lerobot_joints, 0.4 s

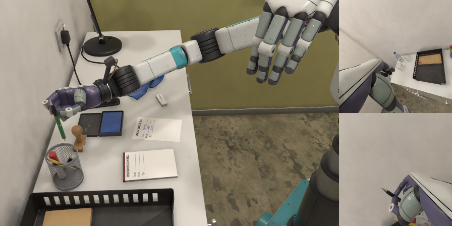R joints 21 58 -8 81 7 -7 144, 665 -536 211, 88 47 0, 47 -88 -6, 0, tips 18 37 104, 19 55 104, 7 33 73, -8 29 66, -17 31 58. L joints 115 3 -59 83 65 -115 69, 513 -89 482, 0 0 -100, -100 0 0, 93, tips 15 10 122, 21 -103 119, 4 -105 123, -13 -106 119, -28 -102 98. Torso joints 310. Camera 933 90 724, -57 -53 -63, -68 73 0
{"right_j1.pos": 21.2, "right_j2.pos": 58.5, "right_j3.pos": -8.5, "right_j4.pos": 80.6, "right_j5.pos": 7.2, "right_j6.pos": -6.8, "right_j7.pos": 144.3, "right_grip.pos": 0, "right_thumb_x.pos": 17.8, "right_thumb_y.pos": 37.5, "right_thumb_z.pos": 104.4, "right_index_x.pos": 19.2, "right_index_y.pos": 55.3, "right_index_z.pos": 104.0, "right_middle_x.pos": 6.6, "right_middle_y.pos": 32.9, "right_middle_z.pos": 72.5, "right_ring_x.pos": -8.3, "right_ring_y.pos": 29.0, "right_ring_z.pos": 66.1, "right_little_x.pos": -17.2, "right_little_y.pos": 31.0, "right_little_z.pos": 58.5, "left_j1.pos": 114.9, "left_j2.pos": 3.1, "left_j3.pos": -59.2, "left_j4.pos": 82.9, "left_j5.pos": 65.3, "left_j6.pos": -115.2, "left_j7.pos": 69.0, "left_grip.pos": 100, "left_thumb_x.pos": 15.0, "left_thumb_y.pos": 9.7, "left_thumb_z.pos": 122.0, "left_index_x.pos": 21.3, "left_index_y.pos": -103.4, "left_index_z.pos": 119.0, "left_middle_x.pos": 4.0, "left_middle_y.pos": -104.9, "left_middle_z.pos": 122.9, "left_ring_x.pos": -12.5, "left_ring_y.pos": -105.6, "left_ring_z.pos": 119.4, "left_little_x.pos": -28.4, "left_little_y.pos": -101.5, "left_little_z.pos": 98.4, "t1.pos": 309.6}

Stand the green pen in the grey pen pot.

{"right_j1.pos": 22.0, "right_j2.pos": 58.0, "right_j3.pos": -9.1, "right_j4.pos": 79.4, "right_j5.pos": 7.2, "right_j6.pos": -6.2, "right_j7.pos": 143.9, "right_grip.pos": 0, "right_thumb_x.pos": 18.6, "right_thumb_y.pos": 42.5, "right_thumb_z.pos": 101.4, "right_index_x.pos": 19.7, "right_index_y.pos": 51.3, "right_index_z.pos": 102.0, "right_middle_x.pos": 6.6, "right_middle_y.pos": 33.1, "right_middle_z.pos": 72.6, "right_ring_x.pos": -8.8, "right_ring_y.pos": 29.1, "right_ring_z.pos": 63.9, "right_little_x.pos": -16.4, "right_little_y.pos": 31.2, "right_little_z.pos": 59.6, "left_j1.pos": 114.9, "left_j2.pos": 3.1, "left_j3.pos": -59.2, "left_j4.pos": 82.9, "left_j5.pos": 65.3, "left_j6.pos": -115.2, "left_j7.pos": 69.0, "left_grip.pos": 100, "left_thumb_x.pos": 15.0, "left_thumb_y.pos": 9.7, "left_thumb_z.pos": 122.0, "left_index_x.pos": 21.3, "left_index_y.pos": -103.4, "left_index_z.pos": 119.0, "left_middle_x.pos": 4.0, "left_middle_y.pos": -104.9, "left_middle_z.pos": 122.9, "left_ring_x.pos": -12.5, "left_ring_y.pos": -105.6, "left_ring_z.pos": 119.4, "left_little_x.pos": -28.4, "left_little_y.pos": -101.5, "left_little_z.pos": 98.4, "t1.pos": 309.6}
